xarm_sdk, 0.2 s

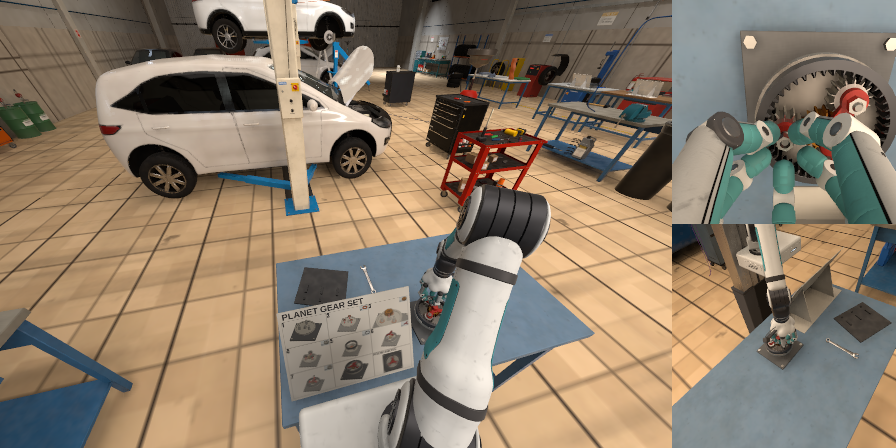R 438 -312 103, -1 0 -100, -60 80 1, 22, tips 0 -19 147, 18 -6 146, 11 15 146, -11 15 146, -18 -6 147. Base. Camera 26 165 883, 76 -18 -63, -23 -97 0
arm.set_servo_cartesian([438.4, -311.6, 102.8, 179.6, -0.1, -143.2])
arm.set_gripper_position(118)
arm.move_thumb(0.0, -19.0, 146.7)
arm.move_index(18.4, -6.0, 146.4)
arm.move_middle(11.1, 15.4, 146.4)
arm.move_ring(-11.2, 15.1, 146.5)
arm.move_little(-18.0, -5.6, 146.6)
base.move(0.0, 0.0, 0.0)

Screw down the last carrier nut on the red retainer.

arm.set_servo_cartesian([439.0, -311.9, 102.8, 179.9, 0.2, -143.2])
arm.set_gripper_position(121)
arm.move_thumb(0.0, -18.6, 146.4)
arm.move_index(18.2, -6.0, 146.4)
arm.move_middle(11.1, 15.5, 146.4)
arm.move_ring(-11.8, 15.3, 146.9)
arm.move_little(-17.6, -5.9, 146.6)
base.move(-0.1, 0.0, 0.0)
